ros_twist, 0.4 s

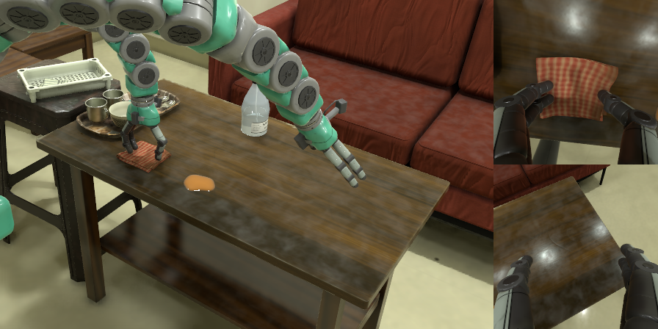R 668 -666 200, 52 -26 -82, -44 -90 0, 126, tips 0 -75 146, 12 74 146, -12 74 147. L 675 -124 19, 0 0 -100, 8 -100 0, 66, tips 0 42 146, 12 -41 147, -12 -41 147. Camera -344 -1029 859, 73 42 -54, 53 -85 6

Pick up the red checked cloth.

right_twist: {linear: {x: 0.000, y: 0.000, z: 0.000}, angular: {x: 0.00, y: 0.00, z: 0.00}}
right_gripper: {position: 0.126}
right_thumb: {thumb_x: 0.000, thumb_y: 0.000, thumb_z: 0.000}
right_index: {index_x: 0.000, index_y: 0.000, index_z: 0.000}
right_middle: {middle_x: 0.000, middle_y: 0.000, middle_z: 0.000}
left_twist: {linear: {x: 0.000, y: 0.000, z: 0.000}, angular: {x: 0.00, y: 0.00, z: 0.00}}
left_gripper: {position: 0.056}
left_thumb: {thumb_x: 0.000, thumb_y: -0.013, thumb_z: 0.000}
left_index: {index_x: 0.000, index_y: 0.011, index_z: 0.000}
left_middle: {middle_x: 0.000, middle_y: 0.011, middle_z: 0.000}
